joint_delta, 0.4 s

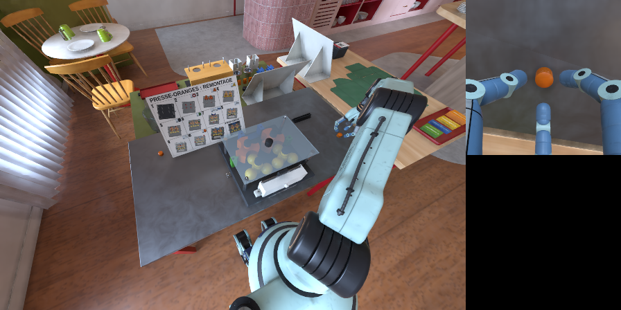R joints 59 62 49 9 64 -49, 325 -587 845, 0 0 -100, 97 -24 0, 42, tips 0 -29 147, 25 14 147, -25 15 146. Torso joints 255. Base. Camera 38 183 1489, 49 -21 -85, -38 -92 0

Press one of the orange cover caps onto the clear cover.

R499509498500494500495t500503499i495497499m504497499 B500500500
